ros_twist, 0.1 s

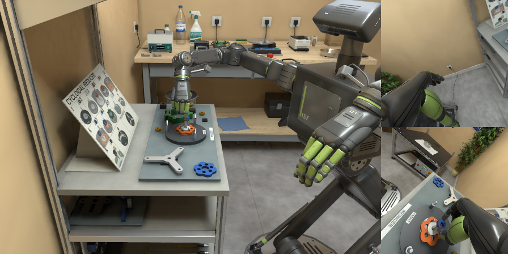R 432 -336 104, -1 0 -100, 35 94 0, 10, tips 16 29 124, 16 64 125, 7 45 63, -10 43 55, -22 41 51. L 350 306 261, -1 0 -100, -100 -1 1, 96, tips 15 12 123, 21 -106 124, 4 -106 125, -13 -107 122, -28 -104 102. Base. Camera 781 691 618, -30 -83 -46, -94 34 1

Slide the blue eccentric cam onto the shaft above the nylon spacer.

right_twist: {linear: {x: 0.000, y: 0.006, z: 0.041}, angular: {x: 0.00, y: 0.00, z: 0.00}}
right_gripper: {position: 0.000}
right_thumb: {thumb_x: 0.000, thumb_y: 0.000, thumb_z: 0.000}
right_index: {index_x: 0.000, index_y: 0.000, index_z: 0.000}
right_middle: {middle_x: 0.000, middle_y: 0.000, middle_z: 0.000}
right_ring: {ring_x: 0.000, ring_y: 0.000, ring_z: 0.000}
right_little: {little_x: 0.000, little_y: 0.000, little_z: 0.000}
left_twist: {linear: {x: 0.000, y: 0.000, z: 0.000}, angular: {x: 0.00, y: 0.00, z: 0.00}}
left_gripper: {position: 0.096}
left_thumb: {thumb_x: 0.000, thumb_y: 0.000, thumb_z: 0.000}
left_index: {index_x: 0.000, index_y: 0.000, index_z: 0.000}
left_middle: {middle_x: 0.000, middle_y: 0.000, middle_z: 0.000}
left_ring: {ring_x: 0.000, ring_y: 0.000, ring_z: 0.000}
left_little: {little_x: 0.000, little_y: 0.000, little_z: 0.000}
cmd_vel: {linear: {x: 0.000, y: 0.000}, angular: {z: 0.00}}
